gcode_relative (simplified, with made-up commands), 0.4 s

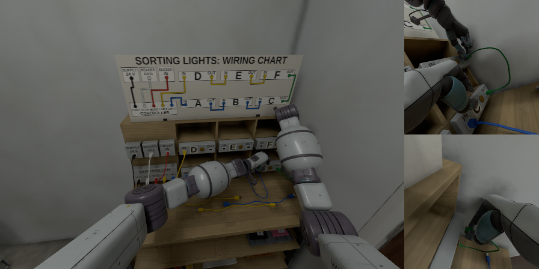R 860 -489 242, 25 3 -97, 1 -100 -3, 2, tips 21 42 154, 24 73 156, 9 55 79. L 840 -375 110, 41 -56 -73, -39 61 -69, 11, tips 22 -36 153, 24 -80 155, 9 -55 93. Base. Head 0 29. Camera 157 0 695, 88 0 -48, 0 -100 0

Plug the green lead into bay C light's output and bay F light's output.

T1 G91 G1 X2.2 Y0.9 Z-0.8 A0.0 B0.0 C0.0 S0.4
T1 M100 (thumb) -0.9 0.2 0.6
